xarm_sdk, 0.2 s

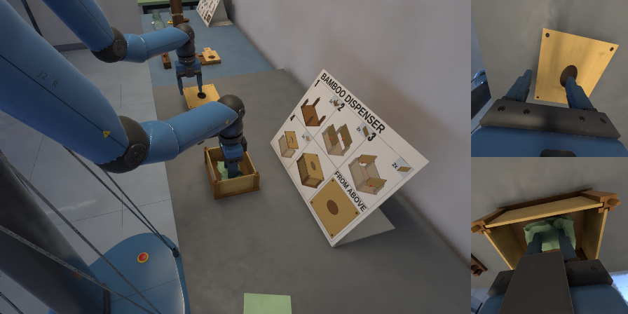R 457 28 29, 0 0 -100, -9 -100 0, 36. L 447 496 56, 0 0 -100, 100 -6 0, 68. Base. Camera 262 -542 657, 25 68 -69, 94 -35 0
right.set_servo_cartesian([457.1, 27.9, 29.2, -179.8, 0.2, -4.9])
right.set_gripper_position(323)
left.set_servo_cartesian([447.2, 496.2, 55.7, -180.0, 0.1, 86.8])
left.set_gripper_position(613)
base.move(0.0, 0.0, 0.0)

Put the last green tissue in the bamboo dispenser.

right.set_servo_cartesian([457.2, 28.0, 42.8, -179.8, 0.2, -4.9])
